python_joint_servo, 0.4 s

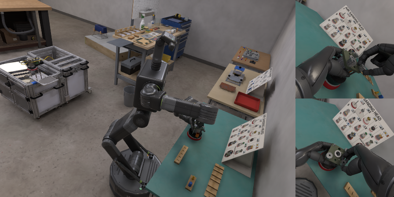R joints 100 18 -118 126 -134 77 -64, 363 -17 945, -1 0 -100, 100 8 -1, 12, tips 12 33 124, 24 61 125, 6 59 124, -10 40 59, -21 40 53. L joints -15 10 -19 110 70 -13 22, 388 15 895, 33 -94 -9, -94 -33 1, 52, tips 7 -15 127, 28 -85 128, 2 -78 132, -13 -118 118, -30 -109 99. Torso joints 348. Base. Camera 105 -1127 1840, -9 82 -56, 97 21 14
right.servo_j([1.750, 0.309, -2.057, 2.206, -2.342, 1.346, -1.120])
right.gripper.move(0.012)
right.move_thumb(0.012, 0.033, 0.124)
right.move_index(0.024, 0.061, 0.125)
right.move_middle(0.006, 0.059, 0.124)
right.move_ring(-0.010, 0.040, 0.059)
right.move_little(-0.021, 0.040, 0.053)
left.servo_j([-0.267, 0.179, -0.336, 1.911, 1.215, -0.233, 0.379])
left.gripper.move(0.052)
left.move_thumb(0.007, -0.015, 0.127)
left.move_index(0.028, -0.085, 0.128)
left.move_middle(0.002, -0.078, 0.132)
left.move_ring(-0.013, -0.118, 0.118)
left.move_little(-0.030, -0.109, 0.099)
torso.move(0.348)
base.move(0.000, 0.000, 0.000)

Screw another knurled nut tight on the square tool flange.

right.servo_j([1.649, 0.069, -1.914, 1.916, -1.905, 1.811, -0.451])
right.gripper.move(0.000)
right.move_thumb(0.019, 0.052, 0.117)
right.move_index(0.022, 0.053, 0.122)
right.move_middle(0.006, 0.054, 0.122)
right.move_ring(-0.010, 0.042, 0.057)
right.move_little(-0.021, 0.041, 0.051)
left.servo_j([-0.267, 0.183, -0.342, 1.913, 1.219, -0.223, 0.368])
left.gripper.move(0.037)
left.move_thumb(0.009, -0.046, 0.123)
left.move_index(0.026, -0.067, 0.127)
left.move_middle(0.003, -0.067, 0.129)
left.move_ring(-0.014, -0.117, 0.118)
left.move_little(-0.031, -0.110, 0.098)
